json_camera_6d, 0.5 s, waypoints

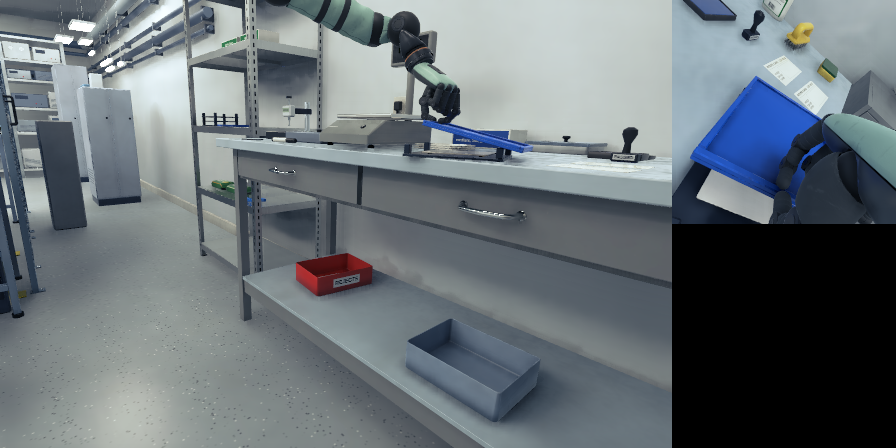R 237 -232 879, -8 96 28, 75 25 -62, 0, tips 16 36 109, 21 52 110, 5 45 63, -12 43 55, -28 40 51. Base. Camera 715, 2 -97 -25
{"arm": {"position": [0.237, -0.232, 0.879], "rotation": [0.658, -0.161, 0.736, 0.748, 0.246, -0.616], "gripper": 0.000, "thumb": [0.016, 0.036, 0.109], "index": [0.021, 0.052, 0.110], "middle": [0.005, 0.045, 0.063], "ring": [-0.012, 0.043, 0.055], "little": [-0.028, 0.040, 0.051]}, "base": [0.000, 0.000, 0.000]}

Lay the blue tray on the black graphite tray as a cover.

{"arm": {"position": [0.211, -0.214, 0.900], "rotation": [0.659, -0.196, 0.726, 0.749, 0.087, -0.657], "gripper": 0.000, "thumb": [0.022, 0.055, 0.098], "index": [0.020, 0.033, 0.093], "middle": [0.005, 0.044, 0.063], "ring": [-0.012, 0.043, 0.055], "little": [-0.027, 0.039, 0.051]}, "base": [0.000, 0.000, 0.000]}
